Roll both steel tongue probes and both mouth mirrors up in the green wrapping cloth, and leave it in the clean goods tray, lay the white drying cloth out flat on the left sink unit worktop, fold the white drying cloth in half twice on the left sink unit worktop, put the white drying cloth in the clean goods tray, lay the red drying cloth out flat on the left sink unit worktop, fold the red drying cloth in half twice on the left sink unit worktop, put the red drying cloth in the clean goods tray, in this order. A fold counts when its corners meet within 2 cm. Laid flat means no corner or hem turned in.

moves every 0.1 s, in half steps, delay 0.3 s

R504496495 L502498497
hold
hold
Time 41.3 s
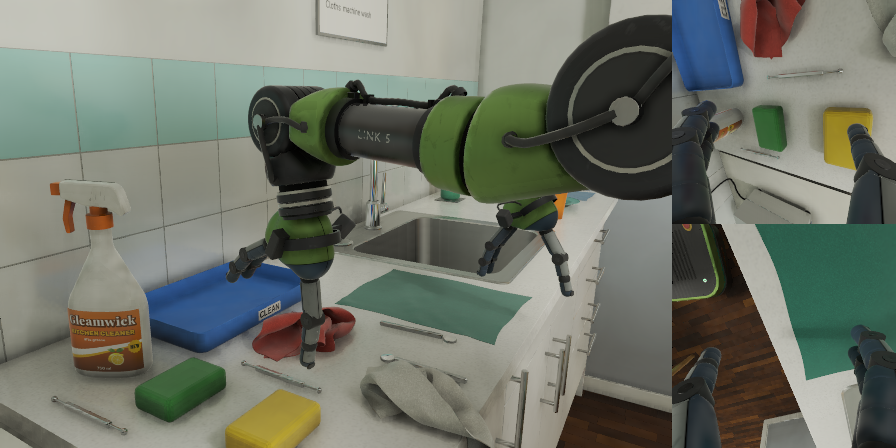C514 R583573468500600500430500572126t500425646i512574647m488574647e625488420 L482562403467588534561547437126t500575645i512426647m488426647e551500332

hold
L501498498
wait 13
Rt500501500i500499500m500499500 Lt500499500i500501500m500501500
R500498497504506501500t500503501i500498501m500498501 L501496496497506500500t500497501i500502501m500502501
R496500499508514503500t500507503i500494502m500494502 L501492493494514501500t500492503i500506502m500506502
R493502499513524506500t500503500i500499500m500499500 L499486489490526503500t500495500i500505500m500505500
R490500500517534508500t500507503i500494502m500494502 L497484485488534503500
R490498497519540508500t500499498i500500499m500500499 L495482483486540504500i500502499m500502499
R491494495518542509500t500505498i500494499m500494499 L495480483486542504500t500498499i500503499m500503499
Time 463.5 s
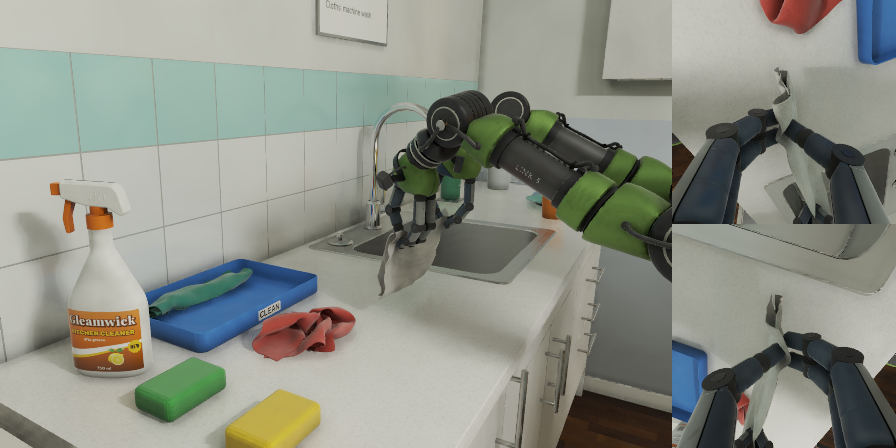C514 R553558512483599503597517481000t500493643i512507645m488507645e655534475 L529558474490599514444483581000t500506644i512493645m488494646e605535399

hold
hold
hold
hold
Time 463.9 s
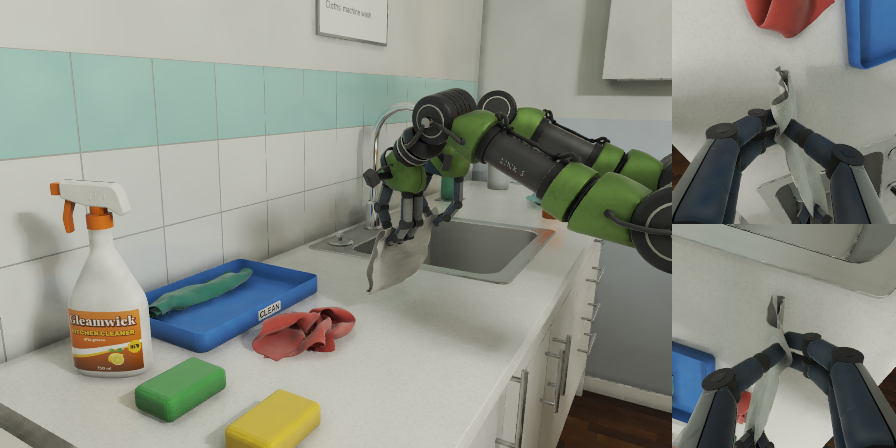C514 R551558513483599503597517481000t500493643i512507645m488507645e654533476 L527558475490599514443483581000t500506644i512493645m488494646e604534400

hold
R504498498
hold
hold
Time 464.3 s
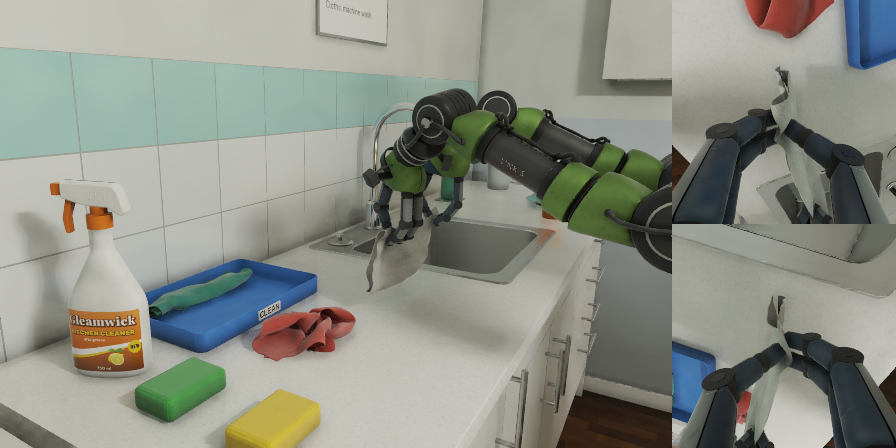C514 R551558513483599503597517481000t500493643i512507645m488507645e654533476 L527558476490599514443483581000t500506644i512493645m488494646e604534399

hold
hold
hold
hold
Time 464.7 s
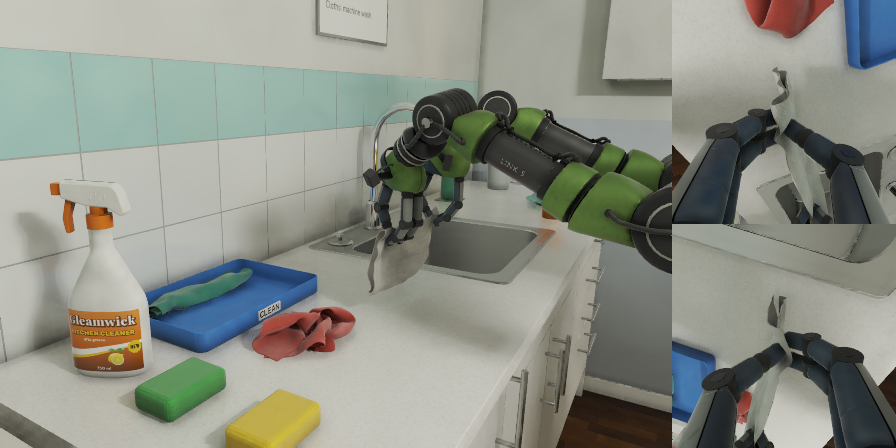C514 R551558513483599503597517481000t500493643i512507645m488507645e654533476 L527558475490599514443483581000t500506644i512493645m488494646e604534399

R503504500 L502504497
R504512498 L504512498502500501500
R507524498500500503500 L507524495503500502500
R511530493501500506500 L511530493505500504500
R519532489502500507500 L517532488506500505500
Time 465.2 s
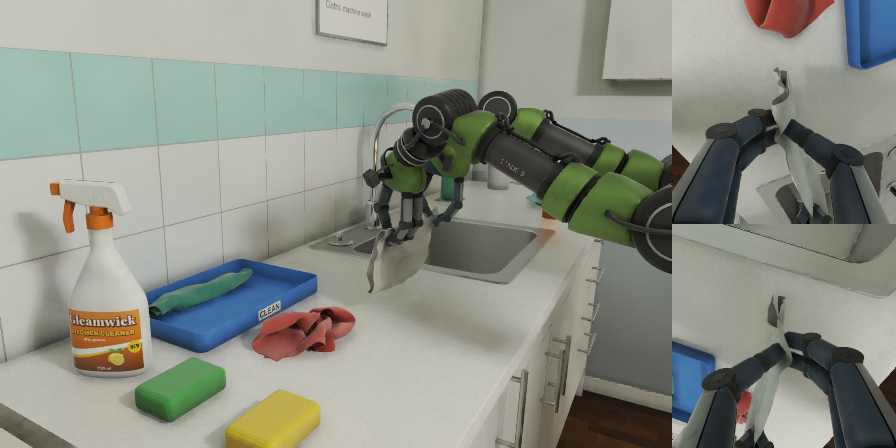C514 R551558513483599503597517481000t500493643i512507645m488507645e654533476 L527558475490599514443483581000t500506644i512493645m488494646e604534399

R525528484503500510500 L525528481508500506500
R533526480503500512500 L532526479508500506500
R536524477503500512500 L534524476509500507500
R537526479503500512500 L536526477509500507500
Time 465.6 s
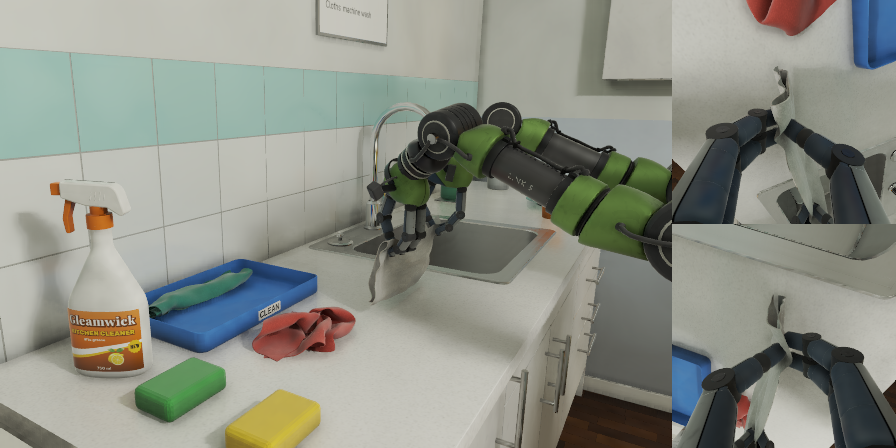C514 R553564512480598504596520481000t500493643i512507645m488507645e658537474 L529564474488598517444479580000t500506644i512493645m488494646e608538396

R537528479503500512500 L537528476511500509500
R539530477502500514500 L538532474511500509500
R540532475503500515500 L541534474511500509500
R541534474503500515500 L541534474513500510500
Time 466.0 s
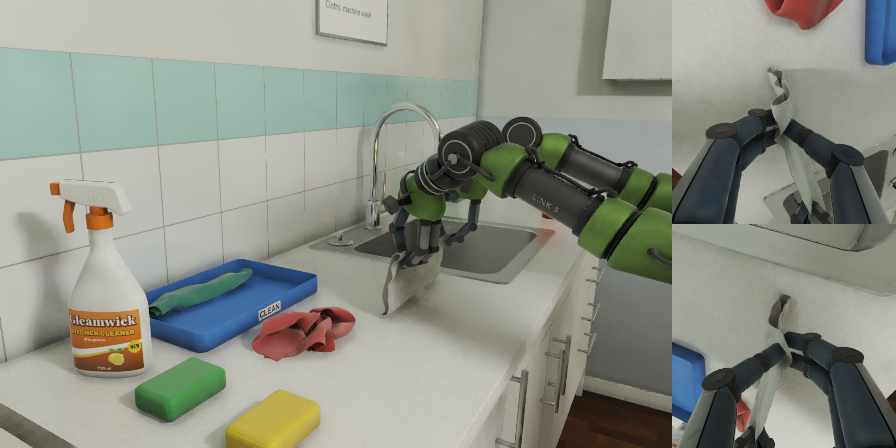C514 R559568508473596506594527481000t500493643i512507645m488507645e667543470 L534568471484596522445472579000t500506644i512493645m488494646e615544390

R543534475503500515500 L541534474514500508500
R543536475503500515500 L541536474514500508500
R543536475502500517500 L538536474514500508500
R540536475502500517500 L538536474513498510500
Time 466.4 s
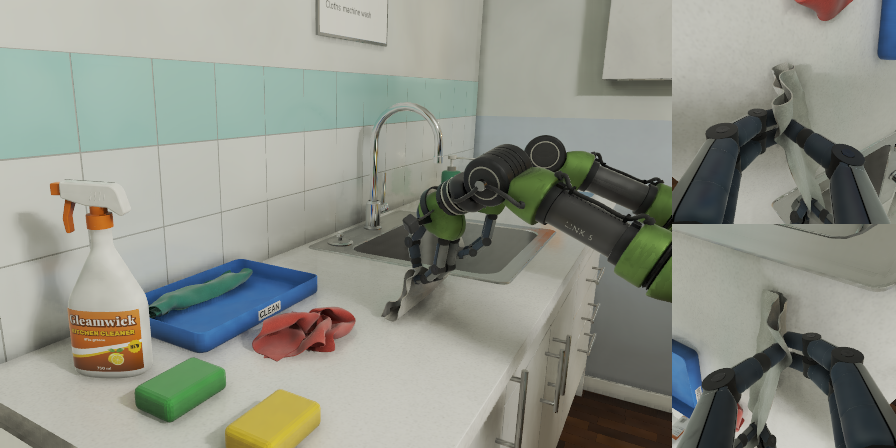C514 R565573504465593507592536482000t500493643i512507645m488507645e678549465 L540573467479593529447464577000t500506644i512493645m488494646e624549382

R539534477503502515500 L537534476513498510500
R536534477503502515500 L537534476513498510500
R536532477502502514500 L536532477513498510500
R536532477502502514500 L534532476511498509500
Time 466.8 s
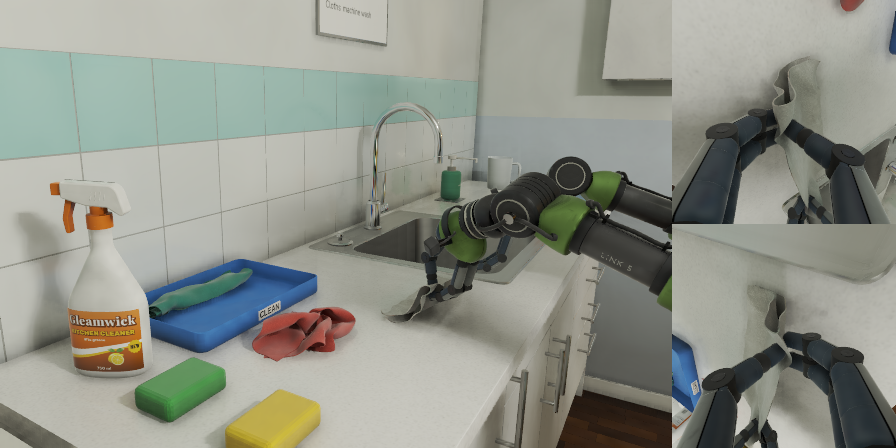C514 R571579500457590509588544482000t500493643i512507645m488507645e689553460 L546579463474590536448456573000t500506644i512494645m488494646e634553374

R535530479503502512500 L533530478511498509500
R532526482503502510500 L530524481
R528518484502500507500 L526518483506500505500
R521512486501500506500 L521512486
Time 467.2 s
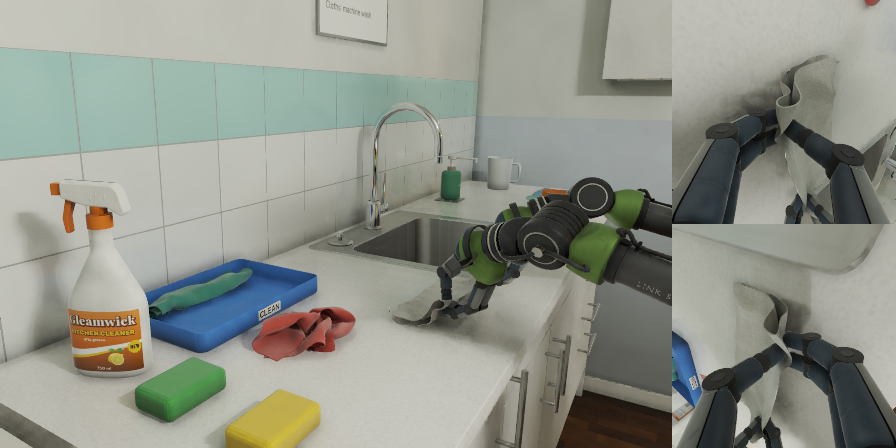C514 R576585497450586511584551482000t500493643i512507645m488507645e699555457 L551585459470586541450449570000t500506644i512494645m488494646e642555367

R516508490 L516508490
R507502495t500502499i500499499m500498499 L508502496t500497499i500502499m500502499
R500496497t500496502i500504501m500504501 L503496502t500503501i500497500m500497500
R497492495t500485502i500513501m500513501 L503490505t500515502i500486501m500486501
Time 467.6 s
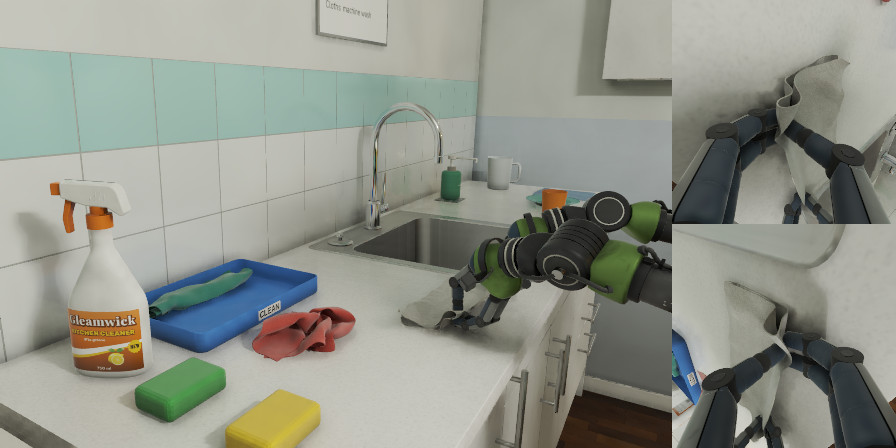C514 R580587495447584511582554482000t500493643i512507645m488507645e704555454 L555587457468584543451446568000t500506644i512494645m488494646e646555363

R498488493t500491502i500507501m500508501 L505488504t500508502i500493501m500493501
R503488490t500486501i500513501m500513501 L510488500t500513501i500488501m500487501
R510488487t500496501i500504501m500504501 L515488497t500504500i500496500m500496500
R517488485t500489500i500511500m500511500 L522488492t500511500i500489500m500489500
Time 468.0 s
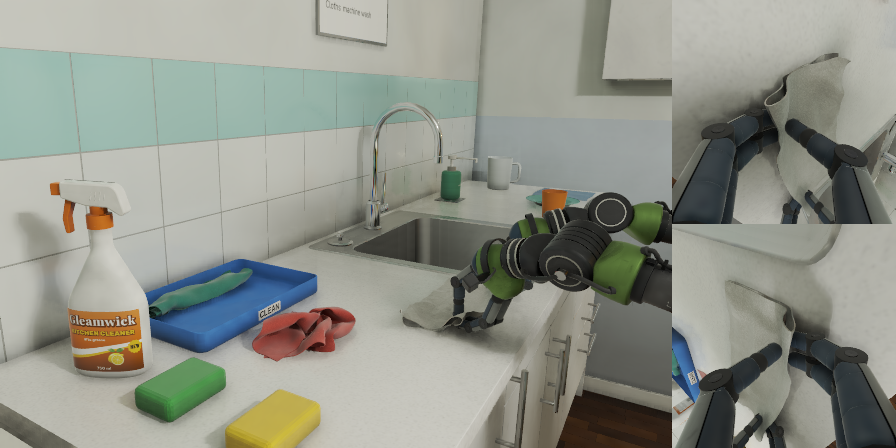C514 R579587494447584512582554482015t500483645i512515646m488515646e704555454 L555587457468584543451446568013t500516645i512485646m488485646e646555363

R522486485i500508500 L524486489t500509500i500490500m500491500
R521478486499500494500 L524478489497500498500t500508500m500492500
R517468488499500489500m500504500 L517470491491500493500
R502458494496498482500 L506458499486502489500
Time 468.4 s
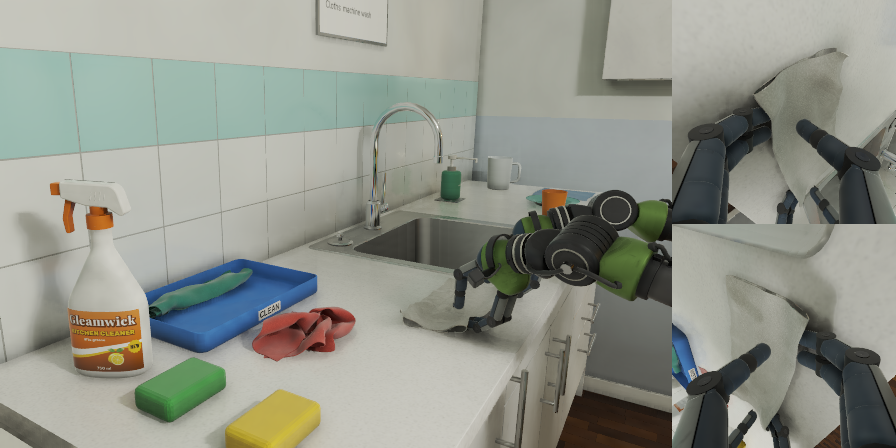C514 R581585492447584511582554482033t500474646i512524647m488524646e706555454 L558585457468584543451446568032t500525646i512476646m488476647e648555362

R492450501496496479500 L494450508483504486500
R482452506495496481500 L486452512484502488500
R481462511497498485500 L482460514487502490500
R487474507499500489500 L488474509
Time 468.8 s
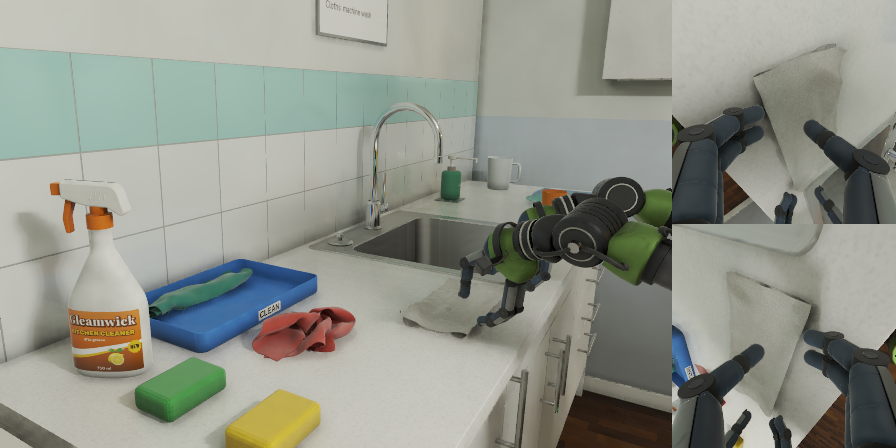C514 R582579491454588510586547482039t500471645i512528647m488528646e703555454 L560579456472588538449453572040t500529646i512472646m488472647e645555364

R495484503499500494500
R500492500 L500494500498500499500
hold
hold
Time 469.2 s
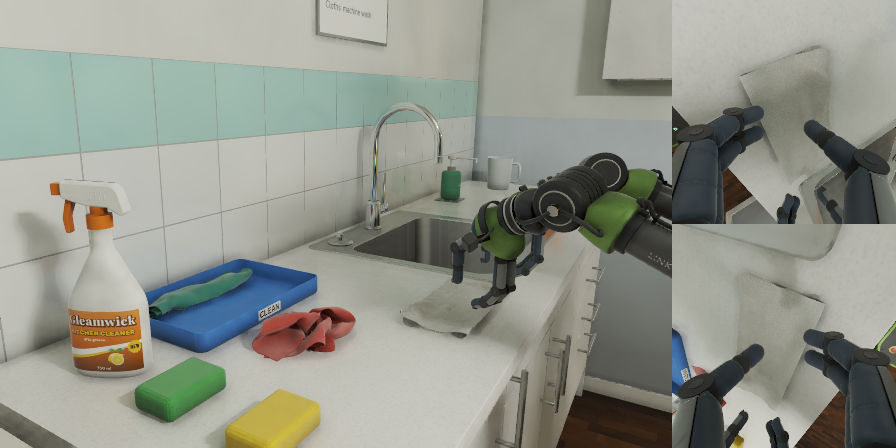C514 R580574492460591508590540482040t500471645i512528647m488528646e696554457 L557574458476591533448459575040t500529646i512472646m488472647e640555369

hold
hold
hold
R500500500
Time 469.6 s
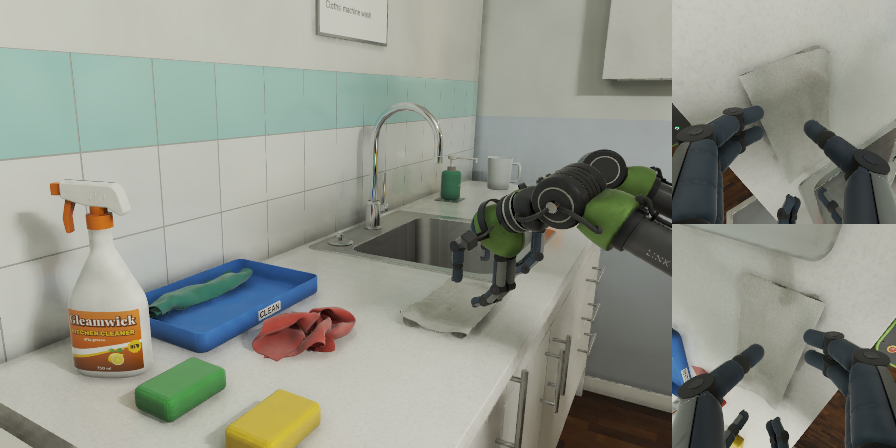C514 R580574492460592508590540482040t500471645i512528647m488528646e696554457 L557574458477591533448460575040t500529646i512472646m488472647e640555369

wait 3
R496502502496498499500 L491500505500506500500
R489504504490494500500 L477504513500512500500
R480510509483490502500 L458508521502520501500
R473512515476488504500 L442512528502526501500
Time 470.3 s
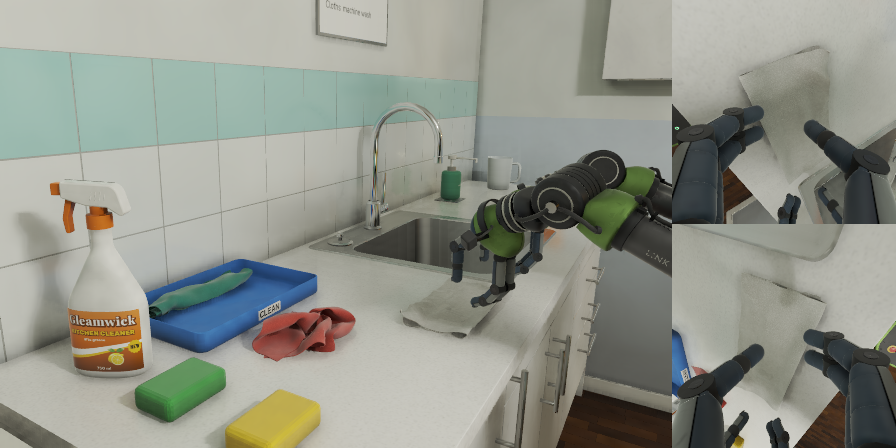C514 R579574492460592508590540482040t500471645i512528647m488528646e696554457 L557574458477591533448460575040t500529646i512472646m488472647e639554369

R468514515473486505500 L431514532502532501500
R466516517471484505500 L427514534502534501500
R466516517471484505500 L429514535502536501500
R470516515472486503500 L430514534502534501500
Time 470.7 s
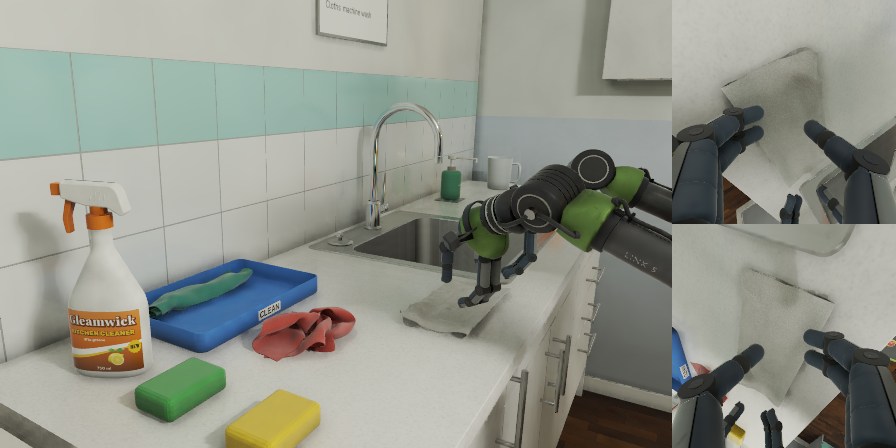C514 R576576494460591497590539483040t500471645i512528647m488528646e691553460 L550576462480591536457459580040t500529646i512472646m488472647e632553375

R479516511479490504500 L436516529502530501500
R487518507488494503500 L447516522503524500500
R494520501 L461520510
R500522500497498500500 L473522502
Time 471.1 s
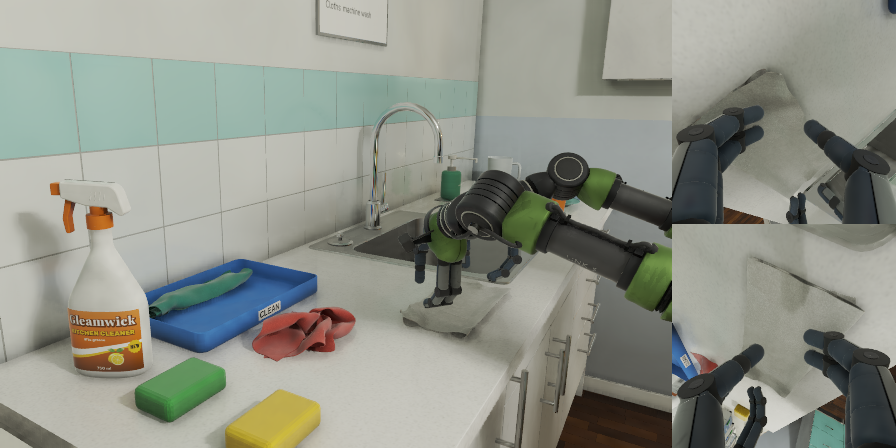C514 R570579496459589479591539484040t500471645i512528647m488528646e685551466 L539579468488591539473459587040t500529646i512472646m488472647e618547382

R501520498 L484522498
R503516500 L488518496
R503512500 L491514498
R503510500 L494512498
